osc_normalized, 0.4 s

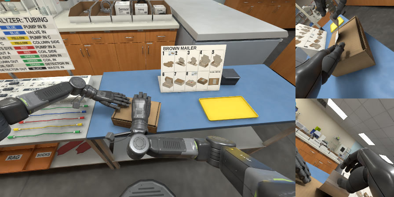R 458 20 968, 81 -6 -58, 58 -5 82, 24, tips 14 26 125, 22 65 126, 4 65 125, -13 65 122, -27 67 109. L 516 175 846, 1 -19 -98, -2 98 -19, 29, tips 55 -104 75, 27 -144 97, 3 -151 105, -18 -145 98, -40 -123 85. Base. Head -3 46. Camera 86 -2 1398, 67 -4 -74, -5 -100 0

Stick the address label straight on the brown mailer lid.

[-0.019, -0.005, -0.006, 0.025, 0.131, -0.046, 0.51, 0.000, 0.000, 0.000, 0.000, 0.000, 0.000, 0.000, 0.000, 0.000, 0.000, 0.000, 0.000, 0.000, 0.000, 0.000, 0.000, 0.000, 0.000, 0.000, 0.000, 0.000, 0.45, 0.000, 0.000, 0.000, 0.000, 0.000, 0.000, 0.000, -0.007, -0.010, 0.000, 0.000, 0.000, 0.000, 0.000, 0.000, 0.000, 0.000, 0.000, 0.000, 0.000]
